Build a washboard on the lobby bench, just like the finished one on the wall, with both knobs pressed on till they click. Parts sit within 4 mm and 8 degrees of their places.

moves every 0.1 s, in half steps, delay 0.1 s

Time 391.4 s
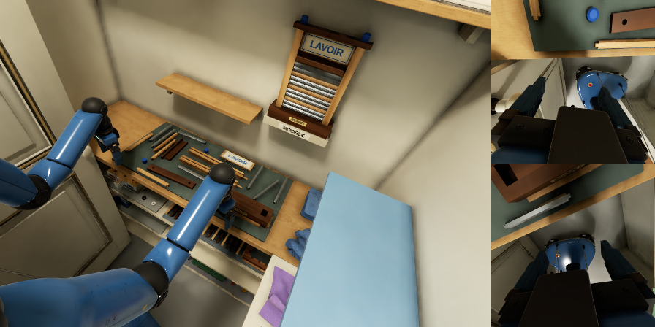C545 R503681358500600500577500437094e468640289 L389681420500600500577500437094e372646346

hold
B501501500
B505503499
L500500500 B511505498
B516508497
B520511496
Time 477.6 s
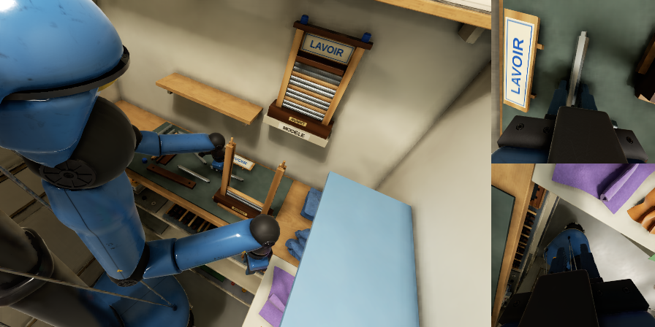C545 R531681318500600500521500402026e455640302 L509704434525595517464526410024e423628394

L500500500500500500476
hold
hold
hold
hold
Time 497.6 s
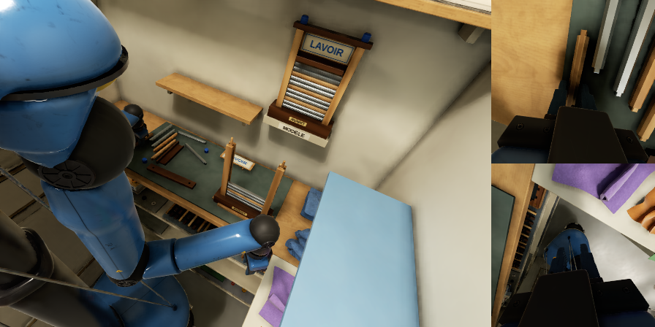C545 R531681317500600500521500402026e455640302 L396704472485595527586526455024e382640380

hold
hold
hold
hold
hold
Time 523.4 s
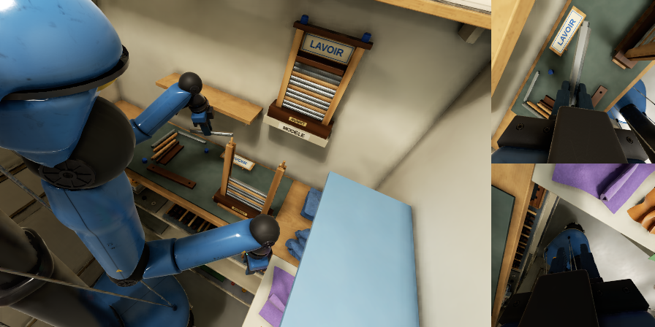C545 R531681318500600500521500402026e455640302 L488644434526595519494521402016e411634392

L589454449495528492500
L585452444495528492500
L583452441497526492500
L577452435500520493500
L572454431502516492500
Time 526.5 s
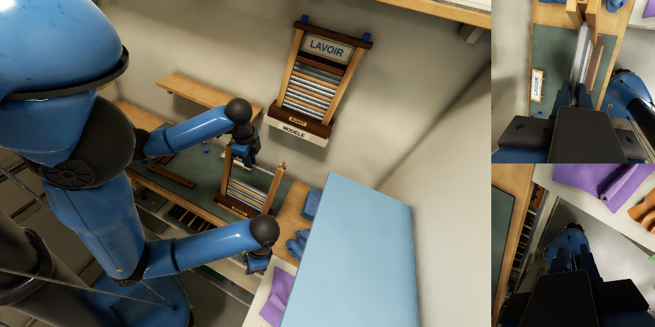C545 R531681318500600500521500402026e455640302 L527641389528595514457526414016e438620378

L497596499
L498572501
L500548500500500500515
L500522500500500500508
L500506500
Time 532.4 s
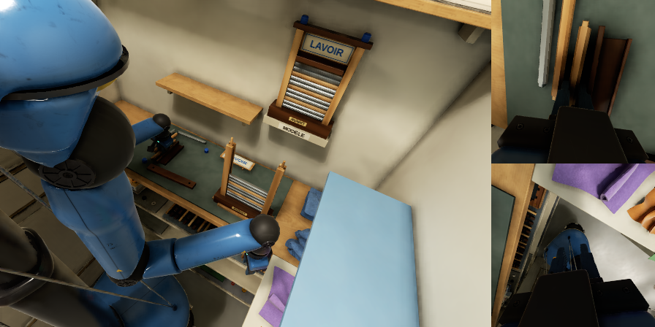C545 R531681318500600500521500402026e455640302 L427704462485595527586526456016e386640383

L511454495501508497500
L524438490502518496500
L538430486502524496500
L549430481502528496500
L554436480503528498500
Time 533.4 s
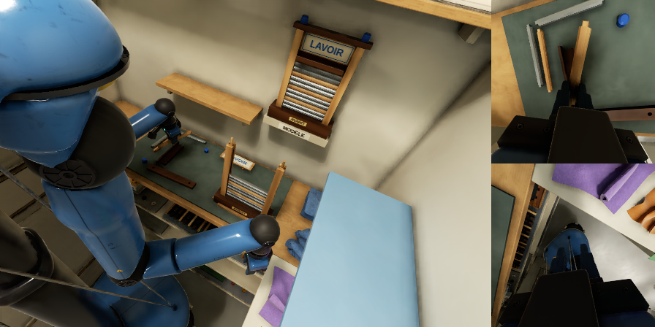C545 R531681318500600500521500402026e455640302 L443679456498594533569525432016e387640382

hold
L522480491502510499500
L548460479502522499500
L567448472502528499500
L580444469502532499500
L585446466502534499500
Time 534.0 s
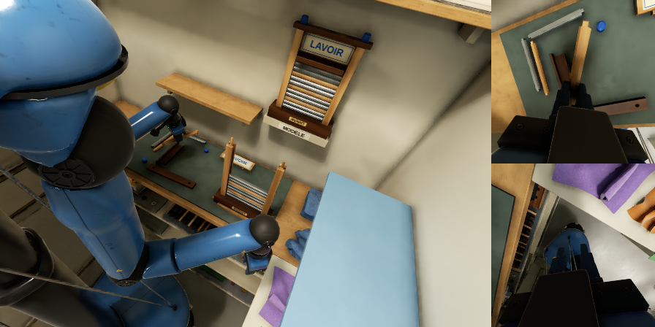C545 R531681318500600500521500402026e455640302 L453671452504594534559525424016e391640384

L585448463502534499500
L585448463500534500500
L587448462500534500500
L586450460500534500500
L585452459500534500500
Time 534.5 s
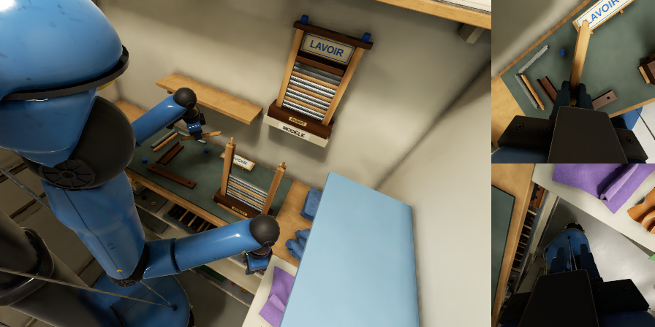C545 R531681318500600500521500402026e455640302 L477657441515593532531527409016e404637389

L585452459500534500500
L584450457499532498500
L582448453499532498500
L580450450497534499500
L576450448496532498500
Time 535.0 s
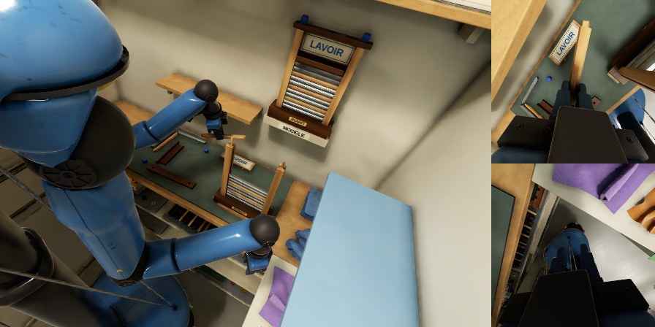C545 R531681318500600500521500402026e455640302 L500643429524593526501527404016e422629391

L574446444498530497500
L569446438499530494500
L565448431496530493500
L558450426497526492500
L550452421497524492500
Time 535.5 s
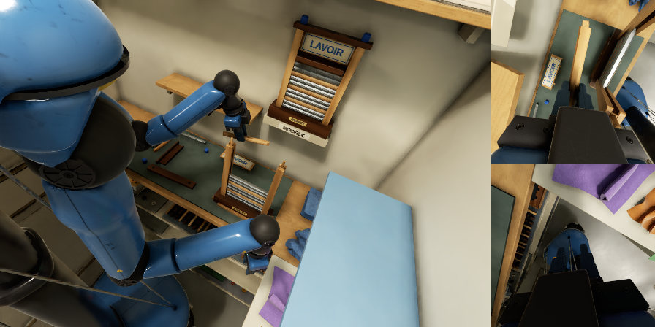C545 R531681318500600500521500402026e455641302 L520629412533593515473525407016e437620389

L537460420496520490500
L523470424497514492500
L502486442499506494500
L483500461
L484504482
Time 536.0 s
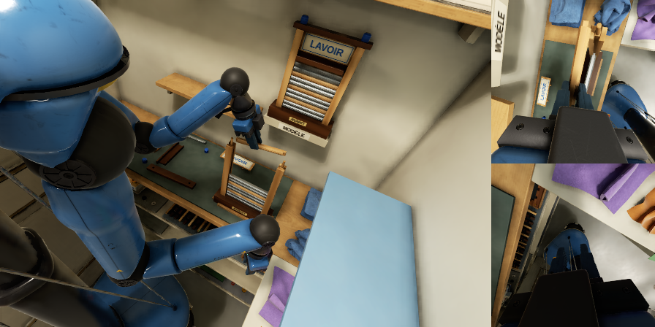C545 R531681317500600500521500402026e455640302 L529619392542591508461526412016e442616382

hold
hold
hold
L500500500
hold
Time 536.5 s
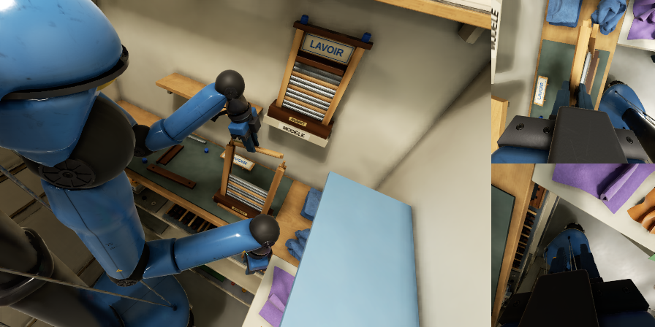C545 R531681318500600500521500402026e455640302 L526620390542590507461525412016e440618381

L499506498501500502500
L497518499503500505500
L497530499504500507500
L499536498504500507500
L502544499505500508500
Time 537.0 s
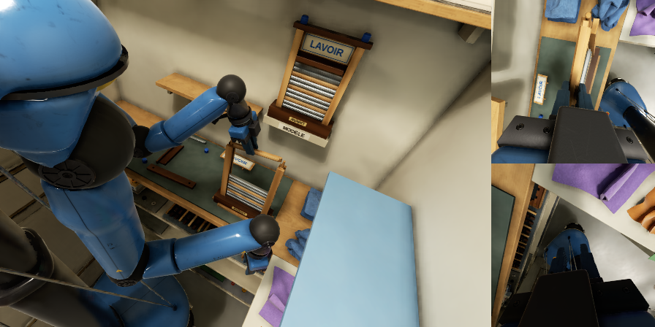C545 R531681318500600500521500402026e455640302 L526624390539592509460526412016e440618380

L502554499507500512500
L500568500506500513500
L500586500505500511500
L499594498505502508500
L499592498
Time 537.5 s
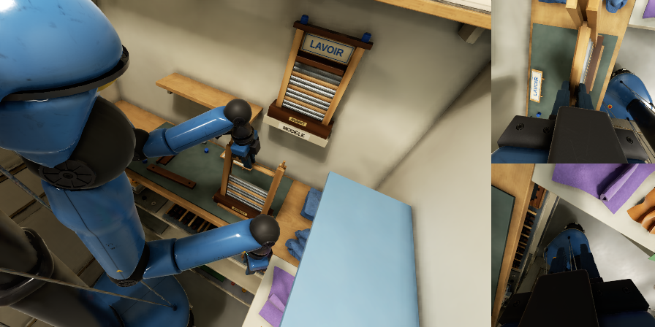C545 R531681317500600500521500402026e455640302 L527642389529595514457526413016e438621378

L500578500500500500500
L498556501
L498532501499500498515
L500512500500500500508
L500500500500500500500
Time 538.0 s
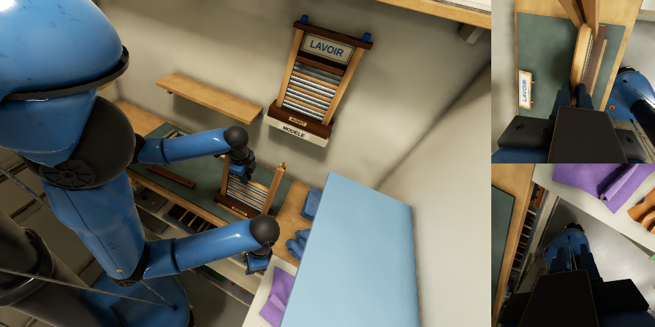C545 R531681318500600500521500402026e455640302 L527661389527595515456526414016e433624378

hold
L500500500
hold
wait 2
L487476482
L473458465
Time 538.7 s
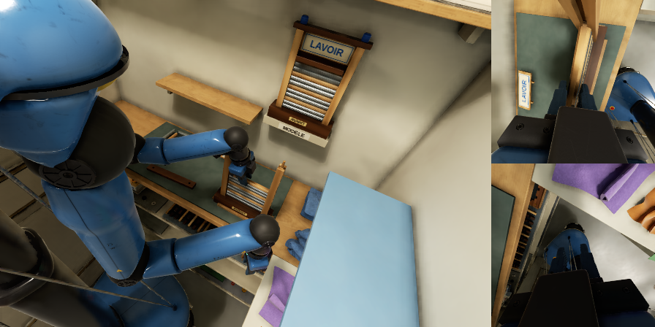C545 R531681318500600500521500402026e455640302 L527661389527595515456526414024e433624378

L454468453503500498500
L435486453505500497500
L419504487507502493500
L412516529510502489500
L410524556509500492500
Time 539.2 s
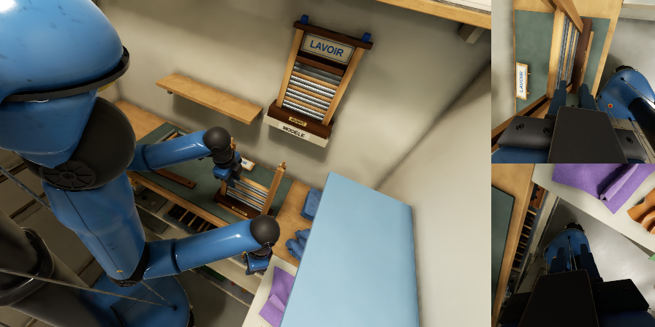C545 R531681317500600500521500402026e455640302 L512655381531593518457531415024e420631374

L417528566507498493500
L425528573508496495500
L431526579507496496500
L438526581505496497500
L443526586506494499500
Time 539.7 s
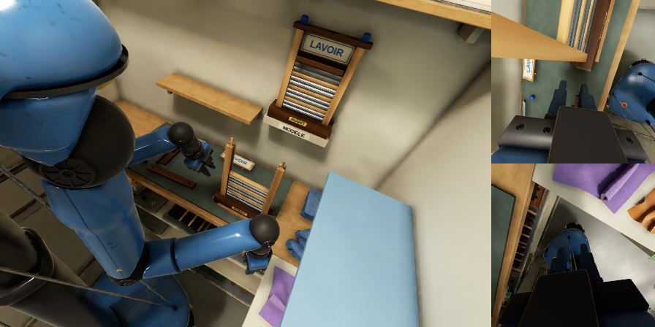C545 R531681318500600500521500402026e455640302 L490662400537589525461540417024e395639377

L449526591504494500500
L454526595504496500500
L456528596504496500500
L459528597503496501500
L463530596504496502500
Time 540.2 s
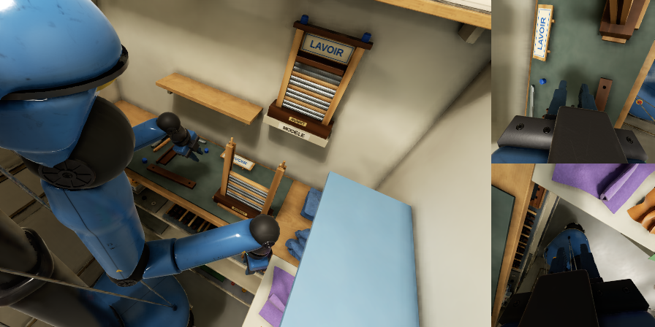C545 R531681318500600500521500402026e455640302 L476669425537588530465544417024e384641377

L466532597506496501500
L468534596
L469534597503496501500
L470536599
L471540596504498502500
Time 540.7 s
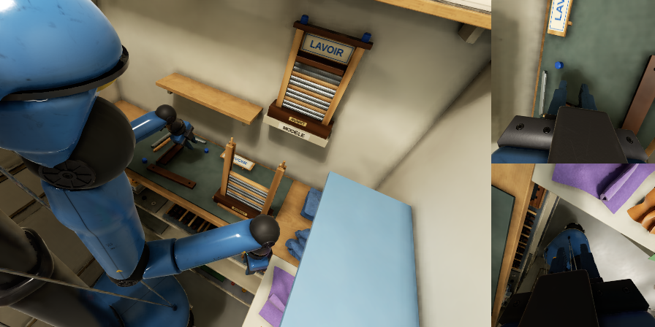C545 R531681317500600500521500402026e455640302 L467679452536587533467545417024e386640381

L474542594
L475544596504498500500
L477546595504498500500
L476546590504500502500
L481540578
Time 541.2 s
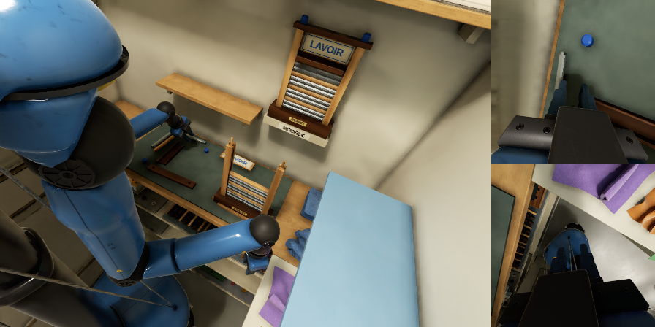C545 R531681317500600500521500402026e455640302 L459691479535586536468547418024e392638392

L486532561503500501500
L492518533
hold
L500498500
hold
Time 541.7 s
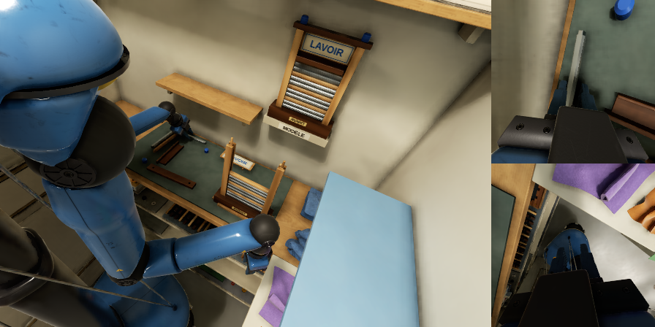C545 R531681318500600500521500402026e455640302 L456698492534586538467548419024e396636402

L501500502
L505506504492500503500
L507512507485500507500
L508514509484500508500
L507514507484500505500
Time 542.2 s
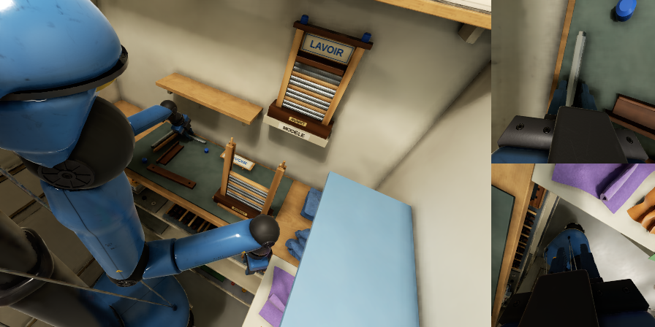C545 R531681317500600500521500402026e455640302 L456700493532589533466543416024e398634406

L505510504486500504500
L504510502485500507500
L502508503487500506500
L502508503489500505500
L501506502492500503500
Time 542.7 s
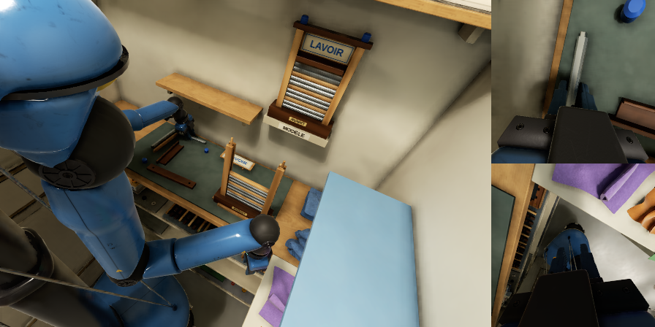C545 R531681317500600500521500402026e455640302 L458703495527594520464529411024e403628415

hold
hold
L500500500500500500476
hold
hold
hold
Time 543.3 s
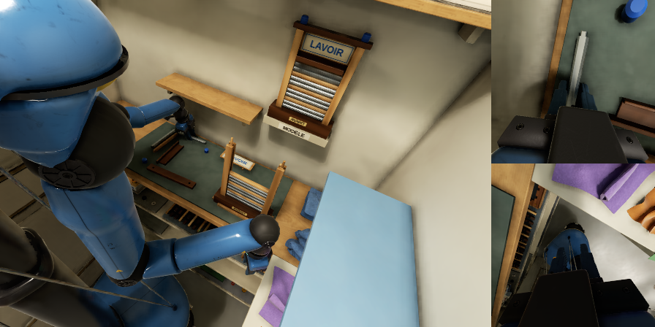C545 R531681317500600500521500402026e455640302 L458704495526595517464526410019e405627418

hold
hold
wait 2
L500494500508500497500
L500490500516500495500
L501488497519500493500
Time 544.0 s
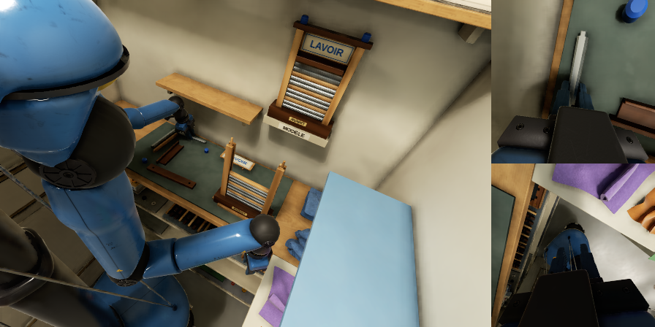C545 R531681318500600500521500402026e455640302 L458703495527594521464530411016e404628417

L502484496519500493500
L510474482515500493500
L522460467510502494500
L534448453507504496500
L543442440502504496500
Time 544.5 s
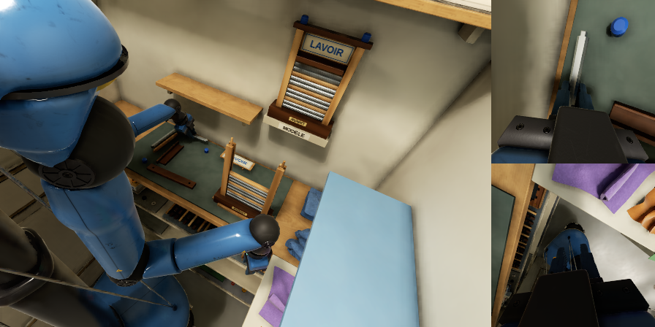C545 R531681318500600500521500402026e455640302 L462695490533588533466544417016e399634405

L547440435501504497500
L545442436501506497500
L538452448
L530464462501504497500
L517480478499502498500
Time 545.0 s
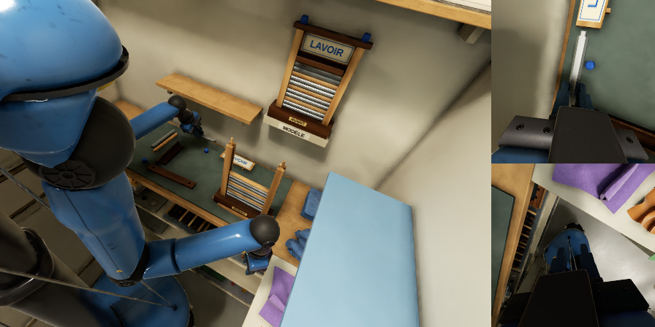C545 R531681317500600500521500402026e455640302 L473680473536587533464546419016e398637396

hold
hold
hold
L516480480501502497500
L533458455501504497500
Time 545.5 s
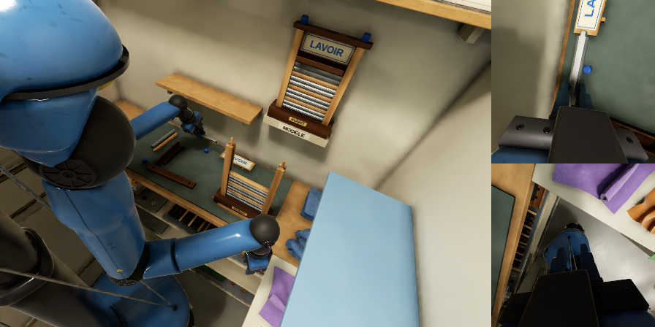C545 R531681318500600500521500402026e455640302 L475678471537587532463546419016e398637395

L546446438499504498500
L555440433498504497500
L558436431498504497500
L558436431495504496500
L559438432495504496500
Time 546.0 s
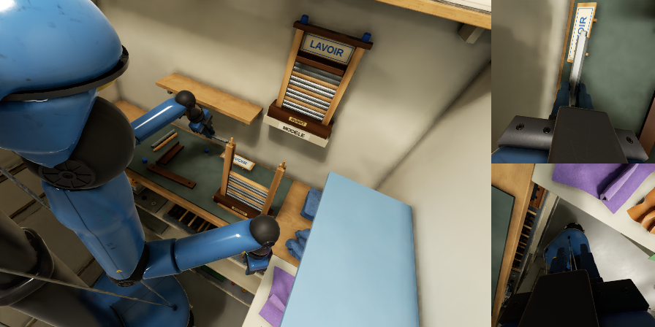C545 R531681317500600500521500402026e455640302 L489662453541586530462546420016e402637392

L562438433495504496500
L562438433493504497500
L560436434492504498500
L560436434491504496500
L559436432489502497500
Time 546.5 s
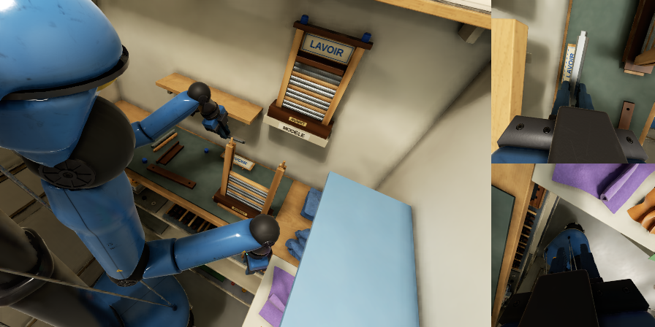C545 R531681318500600500521500402026e455640302 L505645435544587524460542419016e414633392

L559436432490500499500
L556436432488500500500
L554440428488500500500
L554444424488500500500
L552450418489500502500
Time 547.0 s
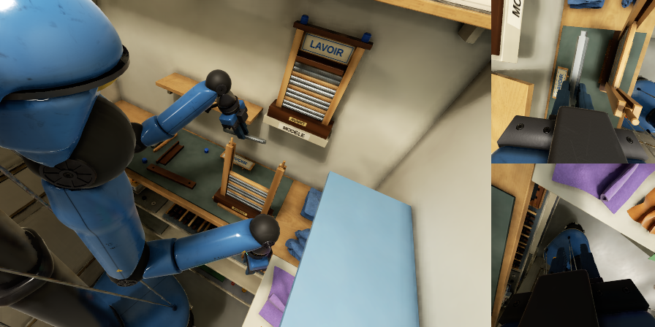C545 R531681318500600500521500402026e455640302 L521628415544588515461534415016e431624390

L548456415490500504500
L538466415490500504500
L527478419492498503500
L503492437
L483502458
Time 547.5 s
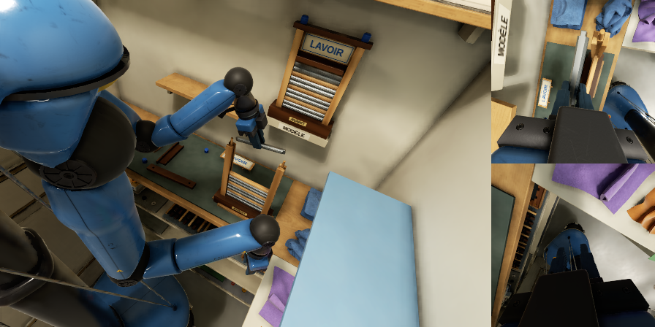C545 R531681317500600500521500402026e455640302 L532619392541591508461526412016e444615383

L484504482
hold
hold
hold
L502500499
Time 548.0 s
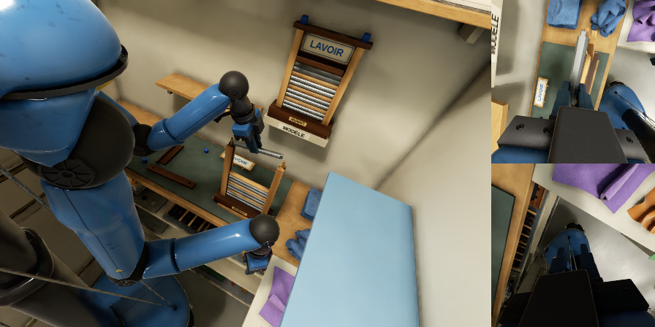C545 R531681318500600500521500402026e455640302 L529620388542591508461526412016e442616380

hold
L499498498
L499498498
hold
hold
